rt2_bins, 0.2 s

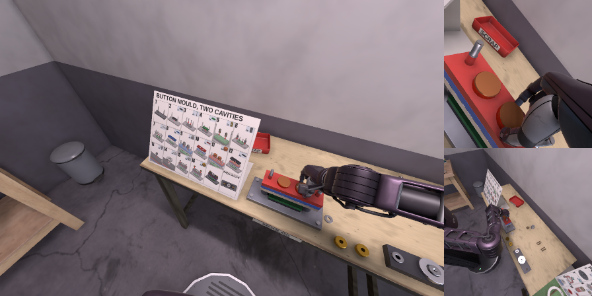R 462 -83 121, 0 0 -100, 96 29 0, 22, tips 13 16 104, 13 63 105, 5 37 55, -8 33 51, -18 33 45. Base. Camera 125 32 562, 63 30 -72, 43 -90 0

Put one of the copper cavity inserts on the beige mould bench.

0 128 128 132 128 128 128 233 128 132 127 128 124 126 128 128 127 128 128 127 128 128 127 128 128 128
